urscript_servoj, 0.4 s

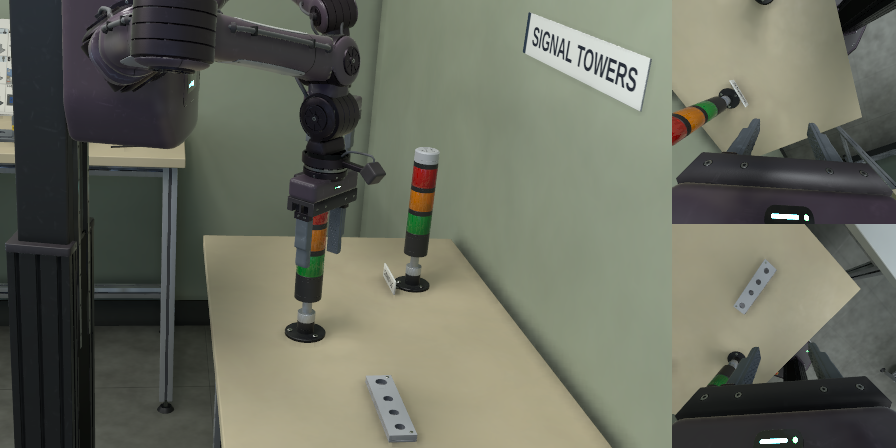R joints 129 65 -131 128 -77 9 2, 374 -278 1031, 0 0 -100, -56 -83 0, 68. L joints 134 63 -137 128 -73 10 -140, 374 278 1031, 0 0 -100, -95 32 0, 68. Torso joints 798. Base. Camera 382 -1548 1538, 1 94 -34, 100 2 8
servoj([2.2473, 1.1405, -2.2804, 2.2300, -1.3441, 0.1559, 0.0323]) # right
rq_move(96) # right
servoj([2.3362, 1.1003, -2.3933, 2.2339, -1.2817, 0.1800, -2.4486]) # left
rq_move(98) # left
set_torso([0.798])
set_base([0.000, 0.000, 0.0000])

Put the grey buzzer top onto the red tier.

halt
